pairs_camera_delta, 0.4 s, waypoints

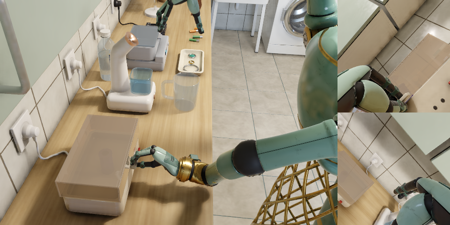R 29 -203 762, -2 79 62, -99 -8 7, 81, tips 13 -10 103, 18 89 104, 3 90 105. L -88 131 834, -91 26 33, 41 74 53, 3, tips 13 -28 105, 17 -43 105, 4 -45 105. Camera 1550, 2 -79 -62

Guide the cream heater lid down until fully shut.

R: position x=-1 y=+0 z=+0 rotation rx=+0.0 ry=-0.1 rz=+0.1 | L: position x=+3 y=+1 z=+1 rotation rx=-0.4 ry=+0.4 rz=-0.5 grip=-3 thumb thumb_x=+1 thumb_y=-3 thumb_z=-1
